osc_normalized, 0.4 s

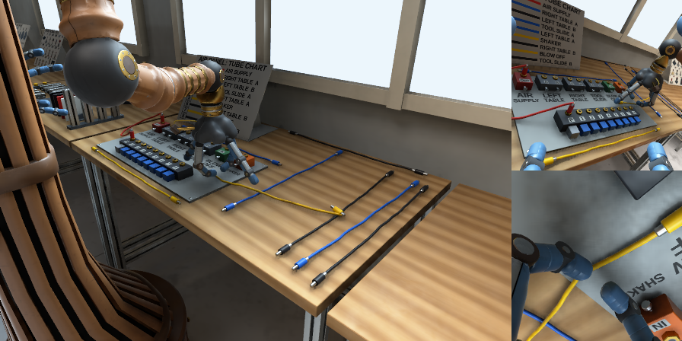R 368 -242 28, 1 -6 -100, 100 7 0, 20, tips 0 -20 163, 146 0 157, 0 20 163, -145 0 158. L 122 296 244, 84 -55 2, -19 -26 95, 195, tips 0 110 179, 110 0 179, 0 -109 179, -109 0 179. Camera -220 -1006 505, 63 64 -44, 72 -70 0

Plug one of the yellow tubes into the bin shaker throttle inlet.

[-0.041, -0.136, 0.013, -0.134, -0.001, 0.001, 0.80, 0.000, 0.000, 0.000, 0.000, 0.000, 0.000, 0.000, 0.000, 0.000, 0.000, 0.000, 0.000, 0.000, 0.000, 0.000, 0.000, 0.000, 0.000, -1.00, 0.000, 0.000, 0.000, 0.000, 0.000, 0.000, 0.000, 0.000, 0.000, 0.000, 0.000, 0.000]
